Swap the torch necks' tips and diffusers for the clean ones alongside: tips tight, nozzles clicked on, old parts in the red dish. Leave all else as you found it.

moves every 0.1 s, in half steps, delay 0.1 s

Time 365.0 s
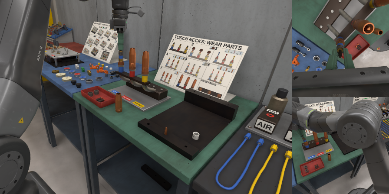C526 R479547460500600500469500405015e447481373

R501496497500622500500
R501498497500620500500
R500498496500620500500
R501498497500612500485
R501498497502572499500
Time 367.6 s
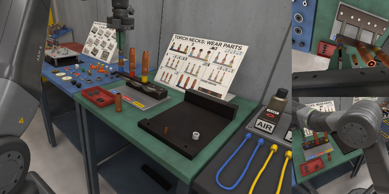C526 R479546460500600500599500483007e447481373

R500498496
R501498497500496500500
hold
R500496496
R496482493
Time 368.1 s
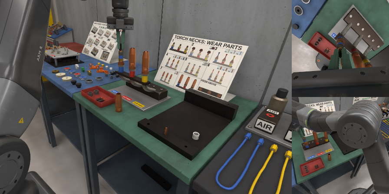C526 R479545460500600500600500504007e447481373

R490468487502502499500
R475476466506514494500
R460496447511528491500
R454526437516544488500
R458554439521554488500
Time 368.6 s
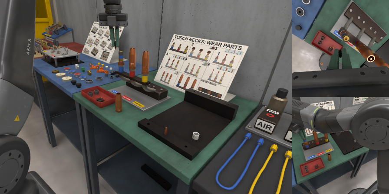C526 R470546449508599508598494479007e441471359

R461572444523554489500
R463576448524554490500
R463576448528554493500
R463574448531552494500
R462574446523540496500
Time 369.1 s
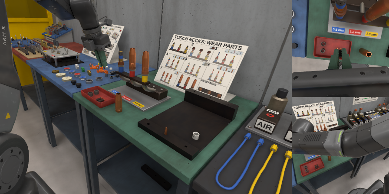C526 R461564437523595523578496438007e434464344

R463572448513524499500
R471562459
R482548469
R493526483
R499508494
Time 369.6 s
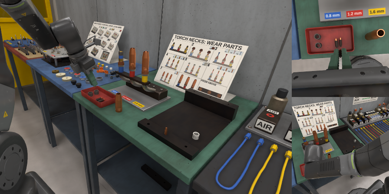C526 R454579427526593526571500430007e431464343

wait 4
R502498499
hold
R502500499
hold
hold
hold
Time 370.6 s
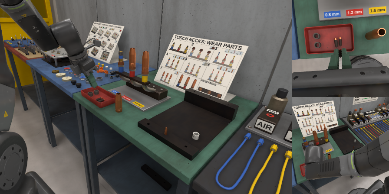C526 R454579428526593526571500430007e431464344

R519508505
R537520511
R547536517
R547546517
R534552515502502499500
R518552511
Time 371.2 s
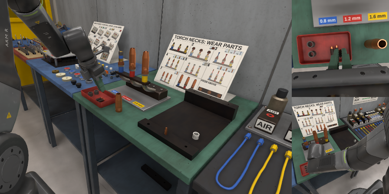C526 R464588431526593526571500430007e435469354

R507542505
R505530501500500500514
R502514499500500500509
hold
R501498497
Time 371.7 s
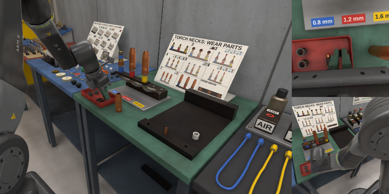C526 R466597433526593526570500429016e436472360

hold
hold
hold
R497474495
R495452491500500500504
R497442495
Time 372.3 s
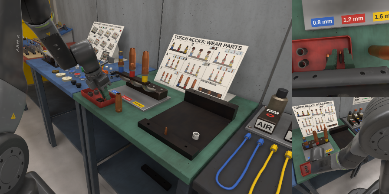C526 R465592432526593526571500429016e435470356

R502442503
R508428518496500505500
R514414529493500508504
R517406537490500511500
R517404541488500512503
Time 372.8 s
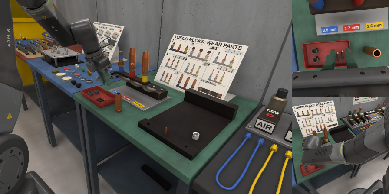C526 R467574437523595523571500429024e437467349

R517406541486500513500
R520408539485500514506
R525410543482500517500
R528420548481500518500
R529446555482500517500
